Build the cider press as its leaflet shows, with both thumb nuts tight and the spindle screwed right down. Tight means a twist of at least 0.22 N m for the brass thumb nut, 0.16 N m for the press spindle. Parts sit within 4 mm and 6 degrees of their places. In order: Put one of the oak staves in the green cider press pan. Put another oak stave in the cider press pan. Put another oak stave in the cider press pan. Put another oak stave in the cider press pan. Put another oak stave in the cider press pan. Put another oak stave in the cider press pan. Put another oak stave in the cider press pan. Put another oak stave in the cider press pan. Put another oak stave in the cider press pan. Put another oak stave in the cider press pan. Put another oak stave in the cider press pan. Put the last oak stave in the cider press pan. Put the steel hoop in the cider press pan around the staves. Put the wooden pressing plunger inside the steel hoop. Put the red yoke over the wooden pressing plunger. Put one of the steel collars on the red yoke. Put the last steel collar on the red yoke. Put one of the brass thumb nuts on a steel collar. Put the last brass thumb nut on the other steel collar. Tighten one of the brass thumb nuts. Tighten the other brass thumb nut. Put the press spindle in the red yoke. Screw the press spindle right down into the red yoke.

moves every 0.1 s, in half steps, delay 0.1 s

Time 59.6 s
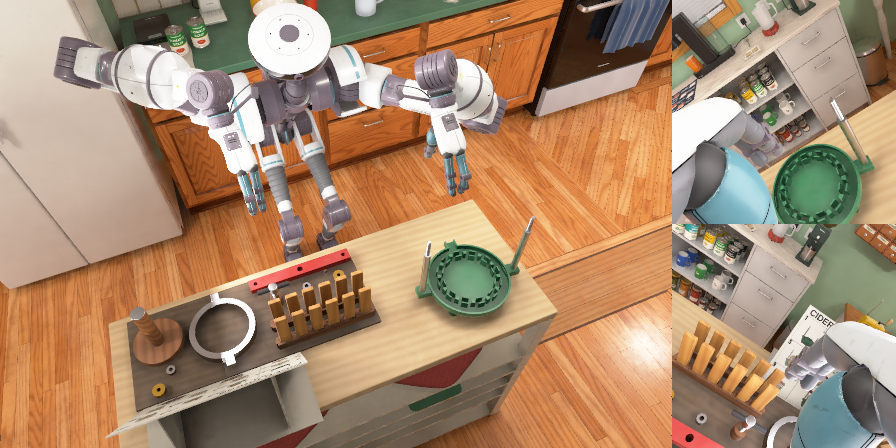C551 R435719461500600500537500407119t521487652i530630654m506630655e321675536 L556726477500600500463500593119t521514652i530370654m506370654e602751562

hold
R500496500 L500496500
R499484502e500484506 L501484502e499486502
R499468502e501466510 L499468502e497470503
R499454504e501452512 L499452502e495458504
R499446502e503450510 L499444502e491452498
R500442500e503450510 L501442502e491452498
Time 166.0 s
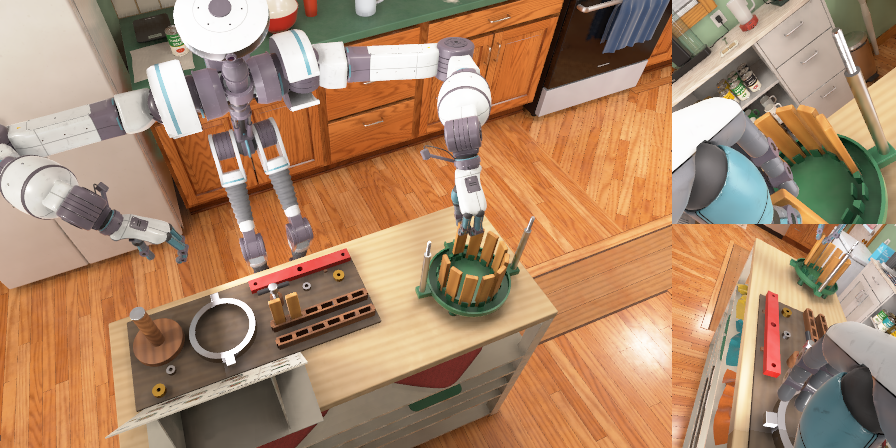C551 R371760441500600500600500501060t521518653i530598655m506598654e252715500 L571762459501600499474502596007t522457653i530430655m506430655e580725598

L500508500
L500510500
L500514500
L500516500
L500518500
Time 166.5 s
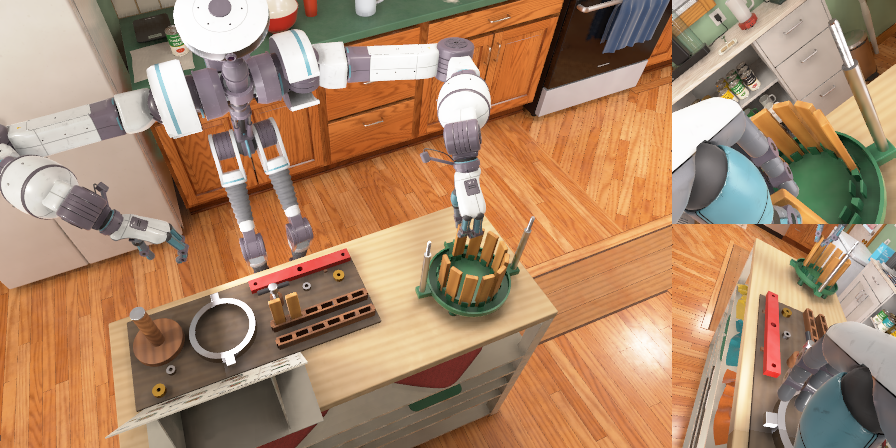C551 R371760441500600500600500501060t521518653i530598655m506598654e252715500 L571765459501600499473501596007t522457653i530430655m506430655e580725598

L499518498e501496502
L499520498
L499516498
hold
L500504500
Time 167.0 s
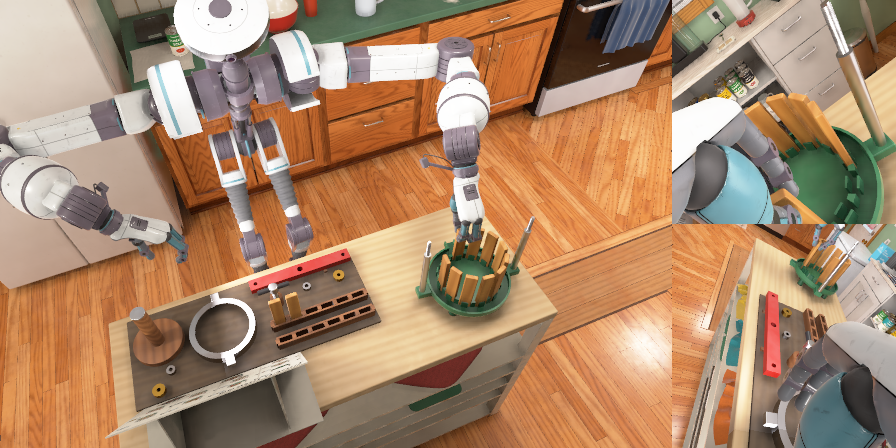C551 R371760441500600500600500501060t521518653i530598655m506598654e252715500 L571769459501600499473501596007t522457653i530430655m506430655e580725598

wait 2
Lt501493498i500505498m500502499
Lt499500500i500501500m500501500
Lt500501500i500499500m500499500
hold
Lt500500499i500499500m500499500
Lt500501500i500499500m500498500
Lt500504500i500495500m500495500
Lt500505500i500494499m500494499
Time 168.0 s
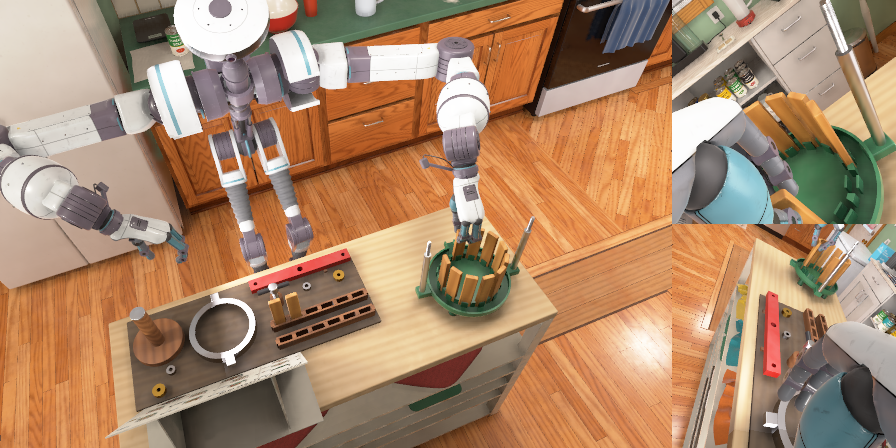C551 R371760441500600500600500501060t521518653i530598655m506598654e252715500 L571769459501600499474502596012t522460653i530428655m506427655e580725598

Lt500503500i500495500m500496500
Lt500500501m500498500
L500498500t500501500i500497500m500497500
L501496502t500502500i500497500m500496500
L501478502m500497500
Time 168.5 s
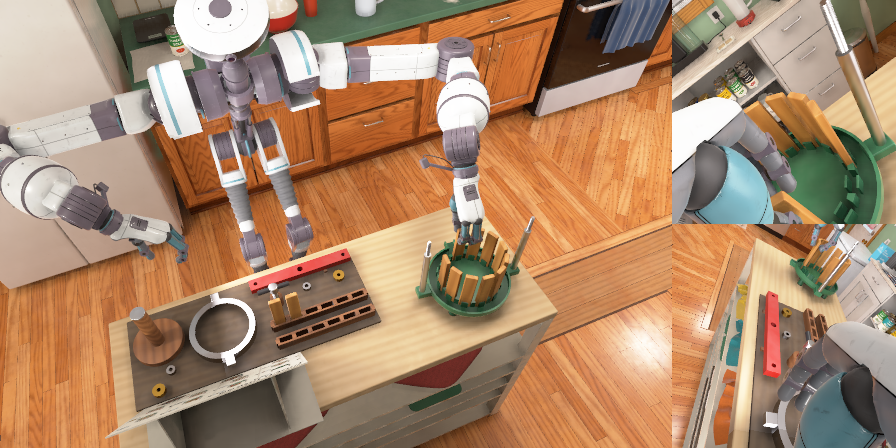C551 R371760441500600500600500501060t521518653i530598655m506598654e252715500 L571769459501600499473502596022t521463653i530421655m506421654e580725598

L500450500
L489430499
L471430502
L442450502502498499500
L413478501
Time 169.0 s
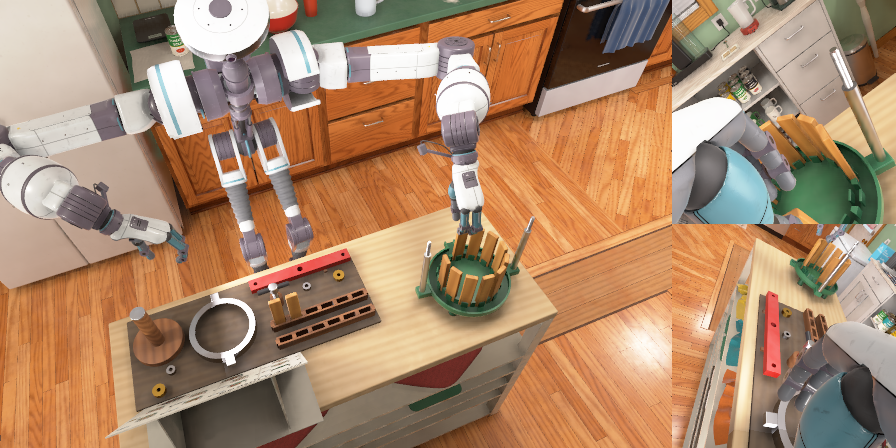C551 R371760441500600500600500501060t521518653i530598655m506598654e252715500 L568756459501600498473502596026t521465653i530419655m506419655e580724597

L388504495500496500500e502498470
L374514491e502502458
L367512489501498502500e502504443
L364512490502498501500e499506427
L364506486e498504417
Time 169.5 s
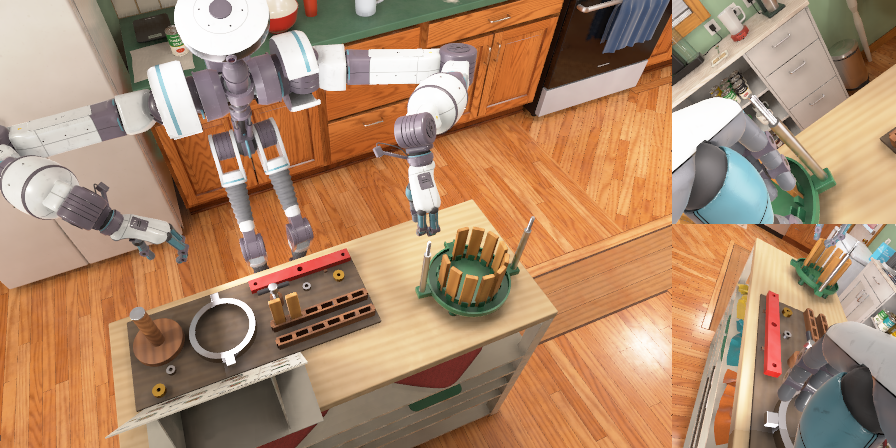C551 R371760441500600500600500501060t521518653i530598655m506598654e252716500 L538757458501600499471502596026t521465653i530419655m506419655e580724588

L367506481501498502500e492506402
L371510473e486510389
L376510461500498500500e478506377
L378518453502498499500
L379516444502496501500
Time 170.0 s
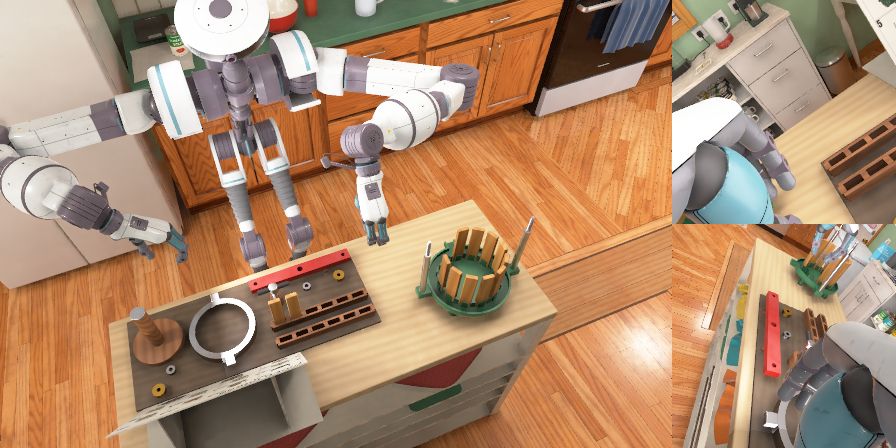C551 R371760441499600500600501501060t521518653i530598655m506598654e252716500 L506759452501600499469501595026t521465653i530419655m506419655e577725563

L383512434e450510358
L387510427500498500500e440504361
L395508418e434502369
L399508413498498501500e426502376
L403510412e422504385
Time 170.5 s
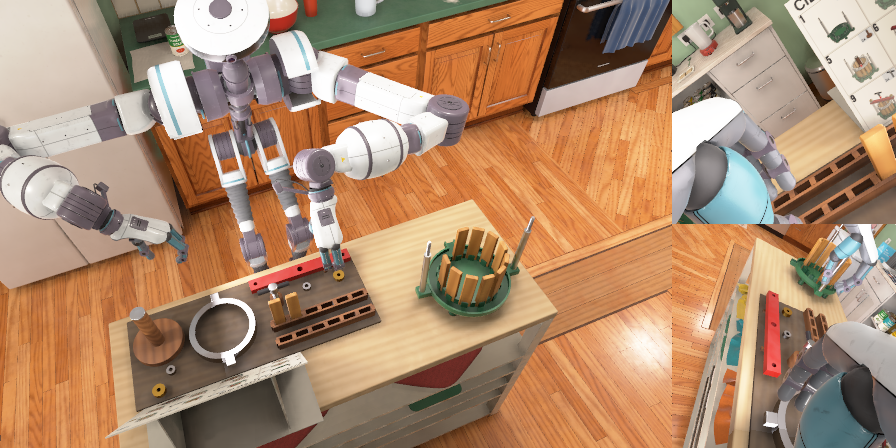C551 R371760441499600500600501501060t521518653i530598655m506598654e252716500 L478762434500600500467500594026t521465653i530419655m506419655e564727528

L404510414498496501500e418504393
L413512425e423504410
L429508442e438502433
L456506465
L483502484
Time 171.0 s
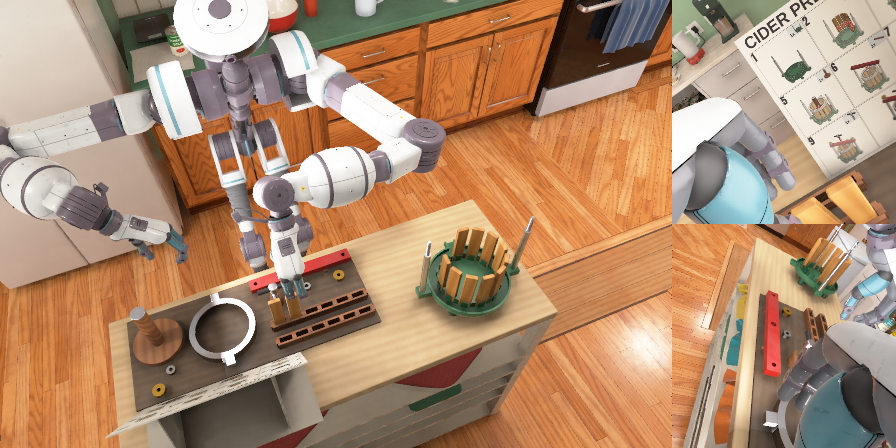C551 R370760441500600500600500501060t521518653i530598655m506598654e252716500 L456764415500600500465500594026t521465653i530419655m506419655e545728503

hold
hold
L502502501500500500500
L500506500
L500526500
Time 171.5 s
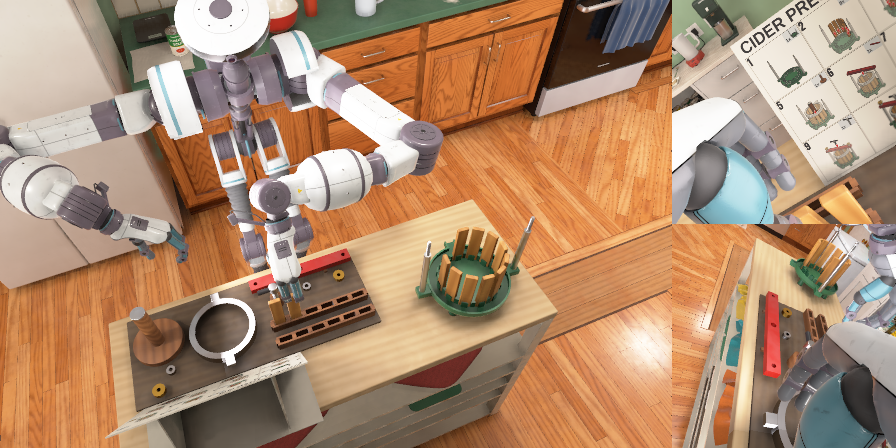C551 R371760441500600500600500501060t521518653i530598655m506598654e252716500 L455764415500600499465501594026t521465653i530419655m506419655e543728501

L500548500t500498500i500502500m500502500
L502558501t500494500i500506500m500505500
L501550502m500505500e502522506
L501534502t500495500i500506500m500505500
L500516500t500496500i500506500m500505500
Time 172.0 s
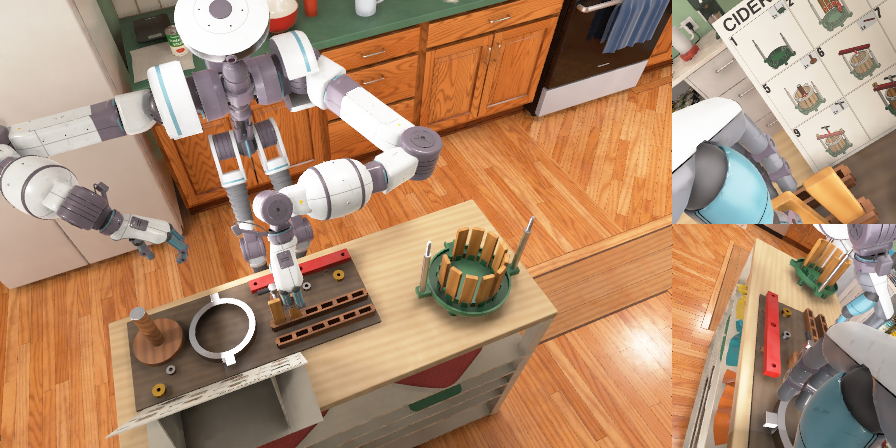C551 R371760441500600500600500501060t521518653i530598655m506598654e252716500 L455775415500600500465500594016t521460653i530424655m506423655e543734502

Lt500496500i500506500m500505500
Lt500496500i500506500m500505500
Lt500501500i500501500m500506500
Lt500494498i500504498m500501499
Lt501488496i499507497m500502498
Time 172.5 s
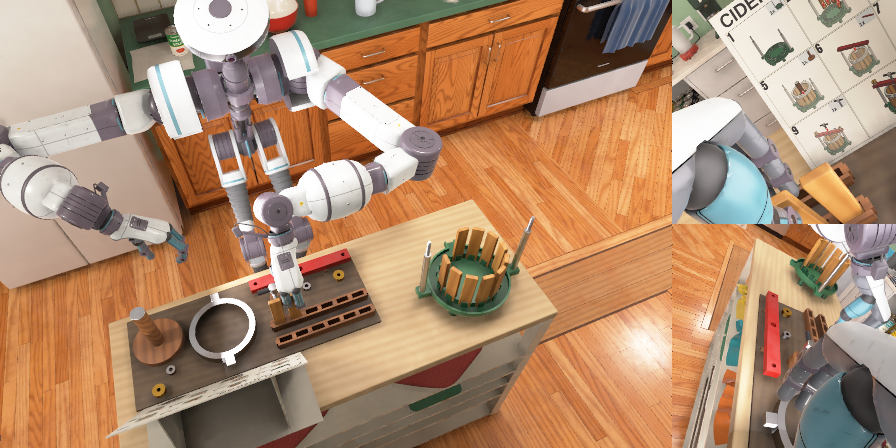C551 R371760441500600500600500501060t521518653i530598655m506598654e252716500 L455776415500600500465501594010t521460654i530429655m506430655e543734502

L499484498t501483495i499510497m500502498
L498452494i499509497m500504498
L502424499500498500500i500510496e498458492
L512414513500494500500e506452500
L536430537500492500500t502486496e528462525
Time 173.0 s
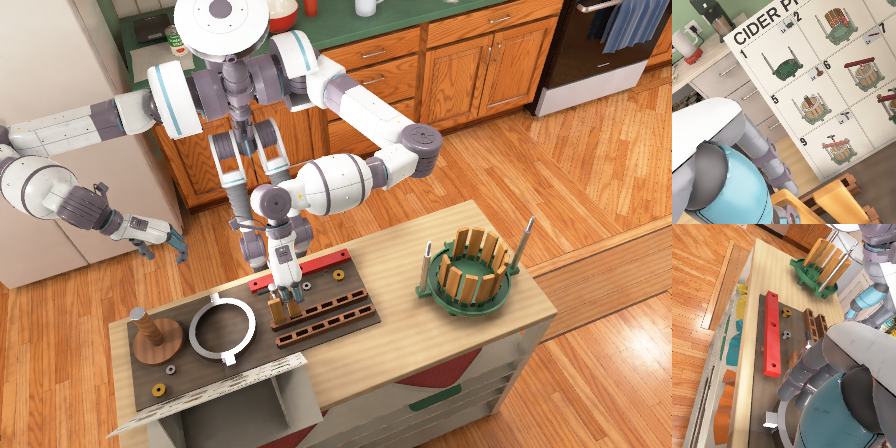C551 R371760441500600500600500501060t521518653i530598655m506598654e252716500 L455766415500600499464501593007t521457653i530430655m506429655e542731501

L564458560500490500500e551480552
L587478576500488500500e568490576
L596488586502488499500e572496587
L601486589502488499500e573494599
L606488592502488499500e573496612
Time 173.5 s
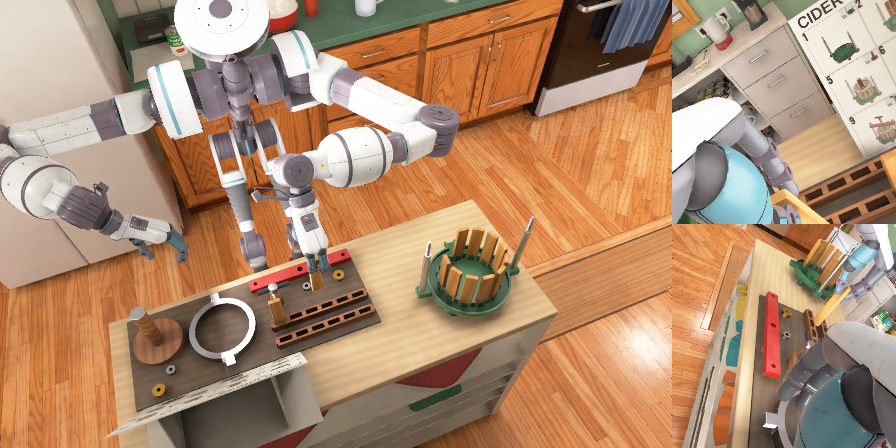C551 R371760441500600500600500501060t521518653i530598655m506598654e252715500 L474757431500600499455501589007t521457653i530430655m506429655e555725515

L613492588502488499500e569496621
L621492579502488499500e566494631
L629492564502486499500e557496631
L633492548501486498500e544494622
L634492536501486498500e536496616
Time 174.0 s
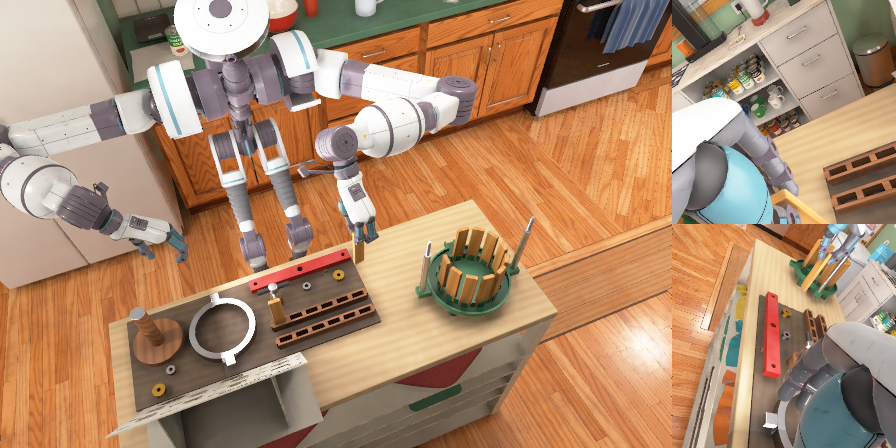C551 R371760441500600500600500501060t521518653i530598655m506598654e252715500 L503755450500600499446501584007t521457653i530430655m506429655e572724545

L635490525501488498500e527494607
L639490518502488499500e521496598
L638490507500488500500e514496583
L635490500499486498500e509494564
L632490496499486498500
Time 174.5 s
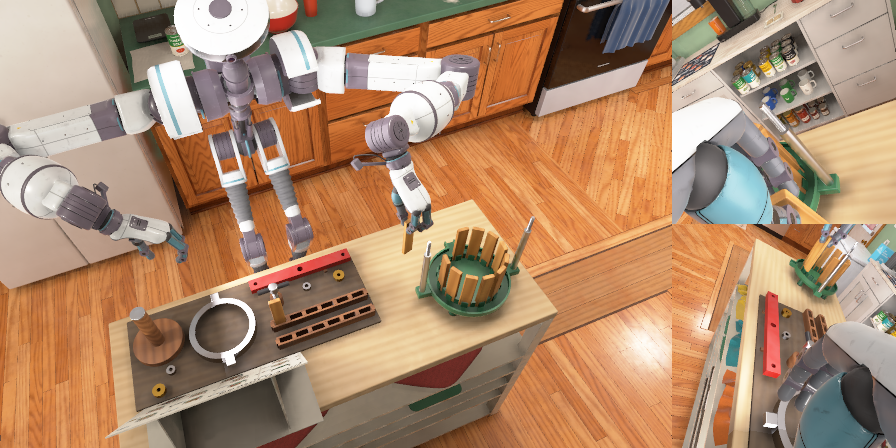C551 R371760441500600500600500501060t521518653i530598655m506598654e252715500 L538753455501600499437501578007t521457653i530430655m506429655e579723571

L620498496499488498500
L598516498498490499500
L564536498498492499500
L531554499499494498500
L510548497499496498500
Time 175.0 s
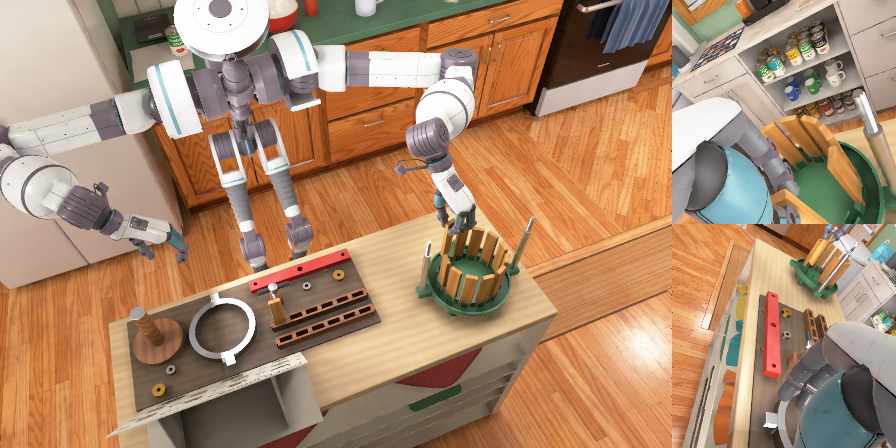C551 R371760441500600500600500501060t521518653i530598655m506598654e252715500 L562756454501600499430502572007t521457653i530430655m506429655e580724581

L499528498
hold
hold
hold
L502502499502494499500
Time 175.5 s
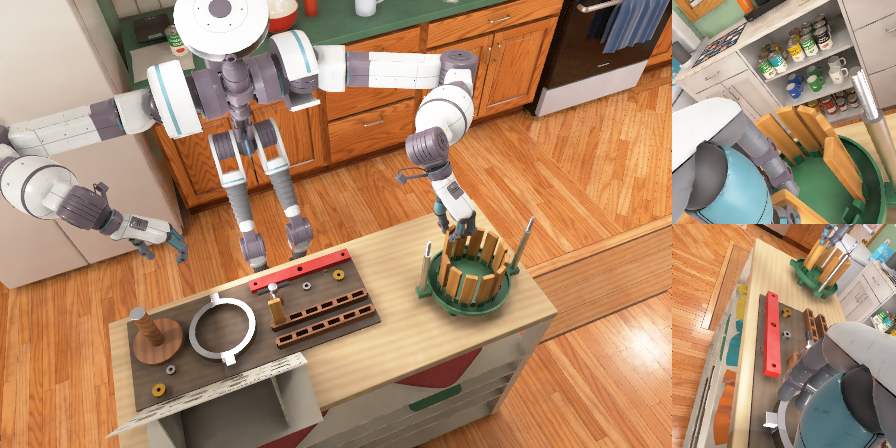C551 R371760441500600500600500501060t521518653i530598655m506598654e252715500 L562761454502600499429502571007t521457653i530430655m506429655e580726582

L502504499502490499500
L502504499
L502506499
L502506499
L500510500
